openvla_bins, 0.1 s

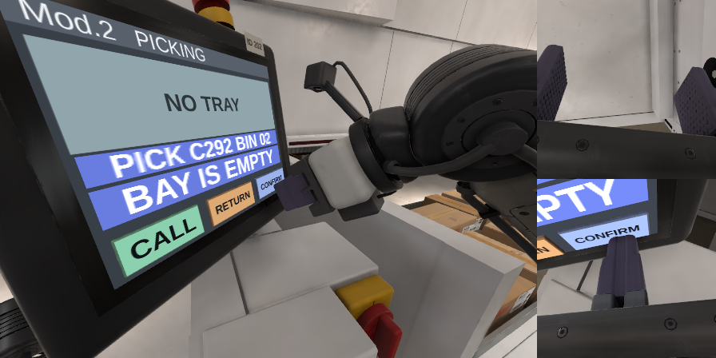R 27 19 246, -64 37 67, 62 -26 74, 0. L -382 325 423, -8 60 80, 99 -4 14, 94. Base. Head 10 20. Camera 1046, 0 -94 -33

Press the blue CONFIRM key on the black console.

128 128 128 128 128 128 1 128 128 128 128 128 128 255 128 128 128 128 128
